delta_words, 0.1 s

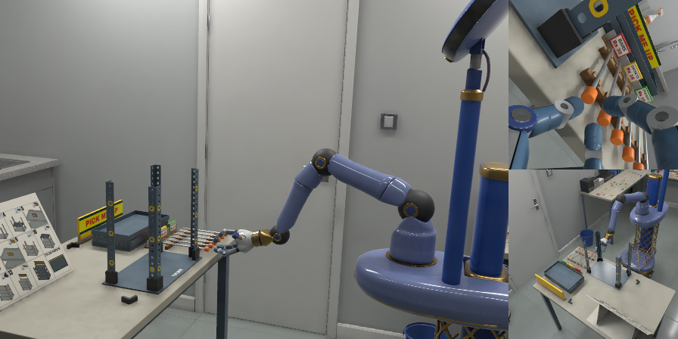R -114 698 1954, -91 30 29, 12 -48 87, 22, tips 0 -19 146, 17 10 147, -16 10 147. Base. Camera 738, 1 20 98, 100 -3 0

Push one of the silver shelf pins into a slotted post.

R left 8 down 3 away 2 close 1t500500500i500500500m500500500
